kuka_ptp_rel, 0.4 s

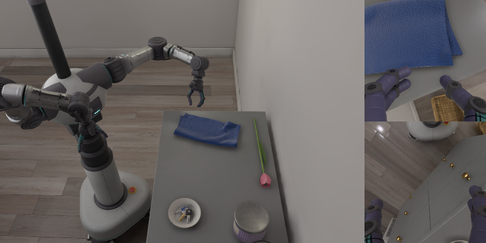R joints 156 18 46 111 -32 -67 -36, 268 -74 181, 0 0 -100, 0 100 0, 83, tips 0 -50 96, 8 49 97, -8 49 97. L joints 113 100 68 93 -62 -76 5, 277 395 58, 31 -47 -82, -93 -30 -18, 29, tips 0 21 97, 8 -19 97, -8 -19 97. Torso joints 251. Camera 1026 -302 1009, -54 44 -72, 67 74 -4

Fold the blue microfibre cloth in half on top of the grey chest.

L: PTP_REL {A1 -0.40, A2 1.30, A3 1.11, A4 2.90, A5 -2.35, A6 -2.94, A7 2.28}
L: GRIP(28.7)
